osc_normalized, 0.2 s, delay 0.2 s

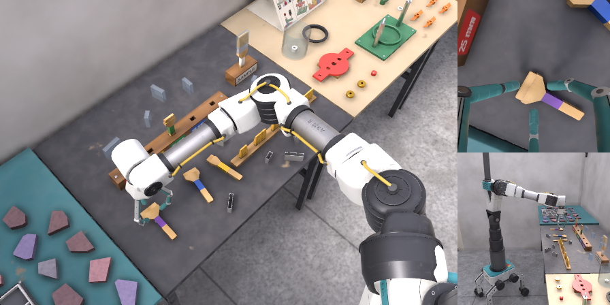R 585 -347 33, 0 -1 -100, -75 66 0, 51, tips 0 -33 199, 27 16 199, -27 16 199. Base. Camera 307 160 1188, 5 -53 -84, -100 -10 0

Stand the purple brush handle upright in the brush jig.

[0.002, -0.002, -0.019, 0.000, 0.000, 0.000, 0.39, 0.000, 0.000, 0.000, 0.000, 0.000, 0.000, 0.000, 0.000, 0.000, 0.000, 0.000, 0.000]
